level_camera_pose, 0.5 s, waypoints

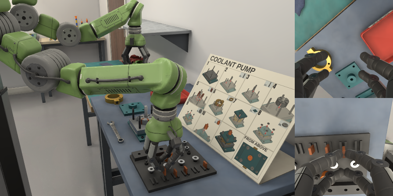R 35 428 575, -2 100 7, -94 0 -33, 1, tips 18 -8 146, 18 9 146, -18 6 145, -18 -6 145. L -59 311 1188, 0 100 0, 95 0 -32, 55, tips 19 35 146, 18 -36 146, -18 -35 147, -18 35 146. Base. Camera 481, 0 38 93, 100 1 0
R509607394498600507406500467001t500500500i500500500m500500500r500500500 L485578547500600500595500468055t500500500i500500500m500500500r500500500 B500500500

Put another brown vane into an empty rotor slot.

R507599407501600510401500513000t500507497i500490496m500492497r500508497 Li500499500
